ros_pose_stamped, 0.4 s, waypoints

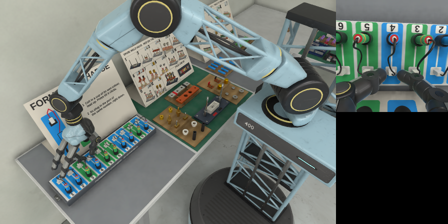R 602 -487 63, 3 14 -99, 99 10 4, 17, tips 0 -21 176, 30 124 157, 0 19 178, -30 124 157. Base. Camera 779 184 915, -48 -52 -70, -74 67 1
pose: {position: {x: 0.6024, y: -0.4872, z: 0.0633}, orientation: {x: -0.668, y: -0.741, z: -0.063, w: 0.036}}
gripper: {position: 0.0171}
thumb: {thumb_x: 0.0000, thumb_y: -0.0215, thumb_z: 0.1758}
index: {index_x: 0.0303, index_y: 0.1245, index_z: 0.1568}
middle: {middle_x: 0.0000, middle_y: 0.0189, middle_z: 0.1779}
ring: {ring_x: -0.0303, ring_y: 0.1244, ring_z: 0.1566}
base: {forward: 0.0000, left: 0.0000, turn_left: 0.000}

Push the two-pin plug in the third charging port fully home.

pose: {position: {x: 0.6078, y: -0.4973, z: 0.0752}, orientation: {x: -0.669, y: -0.740, z: -0.059, w: 0.036}}
gripper: {position: 0.0170}
thumb: {thumb_x: 0.0000, thumb_y: -0.0221, thumb_z: 0.1760}
index: {index_x: 0.0303, index_y: 0.1248, index_z: 0.1566}
middle: {middle_x: 0.0000, middle_y: 0.0184, middle_z: 0.1781}
ring: {ring_x: -0.0303, ring_y: 0.1245, ring_z: 0.1565}
base: {forward: 0.0002, left: 0.0000, turn_left: 0.000}
